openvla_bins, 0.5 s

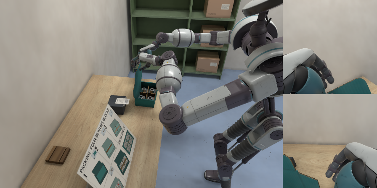R 15 -232 1676, -13 99 1, -98 -13 16, 28, tips 21 34 153, 30 82 155, 6 82 155. L -21 -186 1473, -48 46 75, 82 54 19, 24, tips 21 -37 153, 30 -82 154, 6 -80 154. Base. Camera 1018, -1 -79 -61

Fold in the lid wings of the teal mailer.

127 128 128 128 128 128 60 128 128 128 128 128 128 128 128 128 128 138 135 128 128 128 21 128 123 128 128 132 128 128 135 128 128 128 128
